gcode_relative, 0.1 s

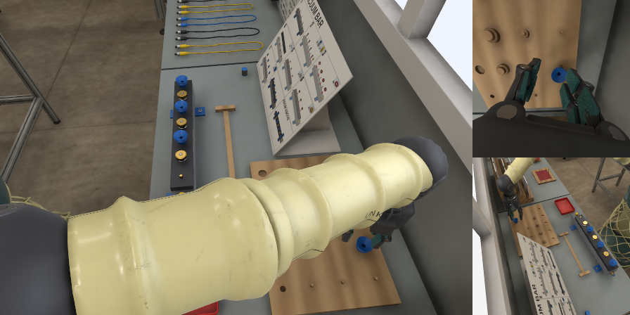R 829 -606 71, 0 1 -100, 68 -73 -1, 46. Camera 485 -692 668, 31 52 -80, 84 -54 -3

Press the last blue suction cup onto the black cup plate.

G91 G1 X2.5 Y-4.6 Z-4.8
